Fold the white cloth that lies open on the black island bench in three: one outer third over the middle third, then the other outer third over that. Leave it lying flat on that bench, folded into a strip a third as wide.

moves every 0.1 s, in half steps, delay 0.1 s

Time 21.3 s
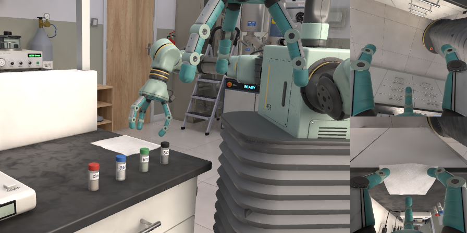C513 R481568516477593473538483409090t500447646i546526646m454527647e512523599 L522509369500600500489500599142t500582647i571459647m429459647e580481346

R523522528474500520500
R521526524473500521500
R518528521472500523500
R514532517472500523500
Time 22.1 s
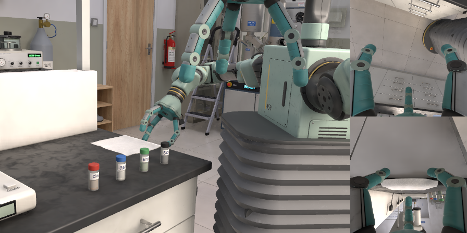C513 R486578522456572446545466417090t500447646i546526646m454527647e540534618 L521509369500600500489500599142t500582647i571459647m429459647e580481346

R472530463477500520500
R466516455483500514500
R470496462
R482474476e470504484
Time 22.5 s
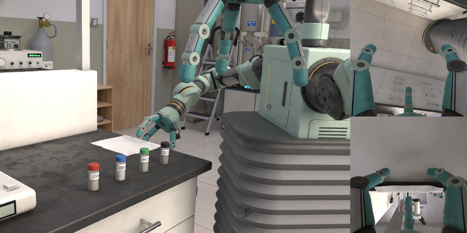C513 R481583517449559437549460423090t500447646i546526646m454527647e541541617 L521509369500600500489500599142t500582647i571459647m429459647e580481346

R493460487e479486493
R500454497
R504454501
R503460503
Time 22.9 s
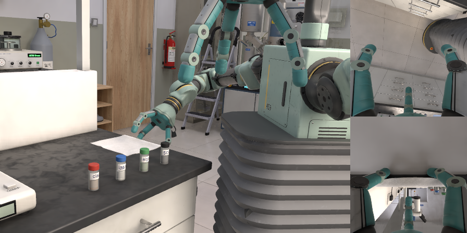C513 R479577514448558437549460423091t500447646i547526647m454527647e537539615 L521509369500600500489500599142t500582647i571459647m429459647e580481346

R504468501
R503480500
hold
hold
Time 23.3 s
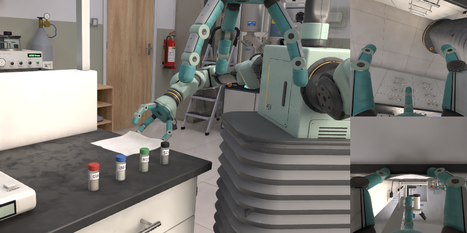C513 R479572514448558437549460423090t500447646i546526647m454527647e537537616 L521509369500600500489500599142t500582647i571459647m429459647e580481346

hold
R469452460
R438410421e389490430
R418386398499500501500i496502501e365478409
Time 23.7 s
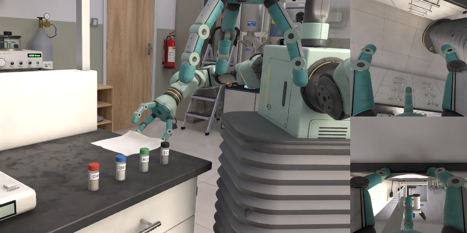C513 R479571513449558437549459423092t500447646i550524646m454527647e535537615 L521509369500600500489500599142t500582647i571459647m429459647e580481346

R421392398t500502500i481513504m503498500
R454436433t500512499i482498500m514491498
Rt500499500i497500500m500499500
R501486499t500497500m497502500
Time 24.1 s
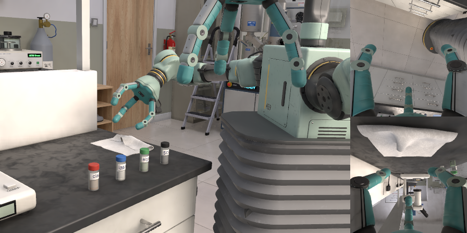C513 R465554497449558437549459423086t500450646i546527647m457525646e515533601 L521510368500600500489500599142t500582647i571459647m429459647e580481346

Ri504502500
hold
Rm499501500 L500498500
hold
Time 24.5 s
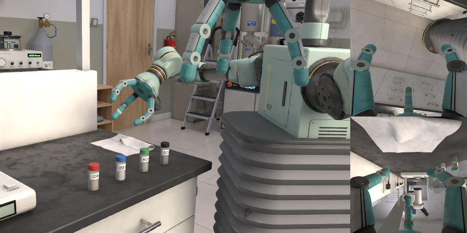C513 R465553497448558437549459423089t500447646i545526647m455526646e514533600 L522509369500600500489500599142t500582647i571459647m429459647e580481346

R501500499
hold
hold
R501498501
hold
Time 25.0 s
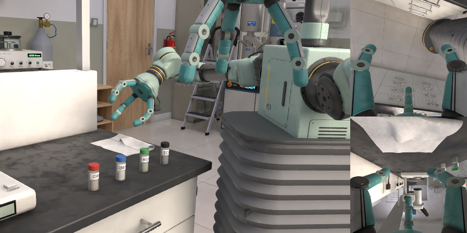C513 R465553496448558437549459423089t500447646i545526646m454527646e514533600 L521509369500600500489500599142t500582647i571459647m429459647e580481346

hold
R501498501503510489500t500509500i493496500m507496500
R503498500507522479500t500512500i489494500m510494500
R503498500510530470500t500512500m510494500
R503500497511532469500t500503500i496498500m504498500
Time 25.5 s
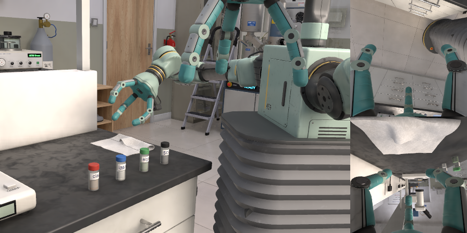C513 R465553497449561440543458420078t500454646i541524647m459524647e512532598 L521509369500600500489500599142t500582647i571459647m429459647e580481346

R501500499513532470500t500514497i483490495m518490495
R503500500514534469500t500501500i498499500m502499500
R503500500514534469500t500514497i483490495m517490495
R503500500513532468500t500496501i505503502m495502502
